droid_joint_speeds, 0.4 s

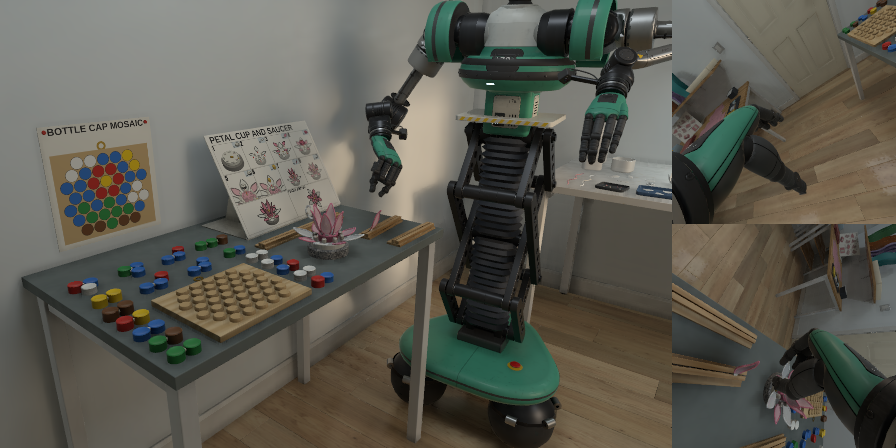R joints 3 33 -16 113 41 -63 -53, 449 -190 136, 36 -22 -91, 36 93 -9, 10, tips 15 29 125, 15 65 126, 7 44 74, -10 40 66, -21 39 59. L joints 12 93 -28 136 36 -52 69, 415 292 276, 14 0 -99, -99 -4 -14, 96, tips 15 12 123, 21 -106 124, 4 -106 125, -13 -107 122, -28 -104 102. Torso joints 358. Base. Camera 1564 438 476, -78 -53 -32, -57 82 1

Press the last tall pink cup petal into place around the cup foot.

[-0.21, 0.03, 0.06, 0.21, -0.16, 0.01, 0.19, 0.89, 0.000, 0.000, 0.000, 0.000, 0.000, 0.000, 0.000, 0.000, 0.000, 0.000, 0.000, 0.000, 0.000, 0.000, 0.000, 0.00, 0.00, 0.00, 0.00, 0.00, 0.00, 0.00, 0.00, 0.000, 0.000, 0.000, 0.000, 0.000, 0.000, 0.000, 0.000, 0.000, 0.000, 0.000, 0.000, 0.000, 0.000, 0.000, 0.000, 0.000, 0.000, 0.000]
